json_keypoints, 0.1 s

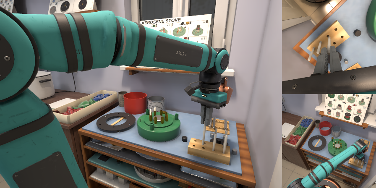R 478 -112 162, 1 0 -100, 28 96 0, 7. Camera -87 -268 449, 73 61 -31, 63 -78 -3
{"arm": {"points": [477.0, -112.2, 282.1, 474.0, -125.1, 162.1, 481.3, -99.5, 162.1]}}

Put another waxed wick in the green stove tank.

{"arm": {"points": [489.9, -78.5, 317.1, 488.3, -88.3, 197.1, 492.6, -68.7, 197.1]}}
